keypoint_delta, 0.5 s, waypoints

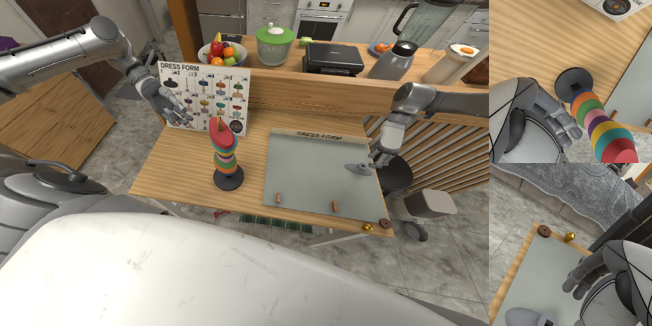R 516 548 352, 0 100 0, -37 0 -93, 48, tips 13 19 134, 26 83 136, 7 83 136, -11 43 72. L -182 355 386, 78 10 -62, 6 -99 -9, 27, tips 14 -24 135, 25 -68 137, 7 -66 137, -11 -43 72. Base. Camera 655, 0 86 52, 100 0 0

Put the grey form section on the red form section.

R499564503501500504498500495t500500500i500499500m500500500r500500499 L500500501501496499500505500t500500500i500500500m500500500r500500500 B500500500
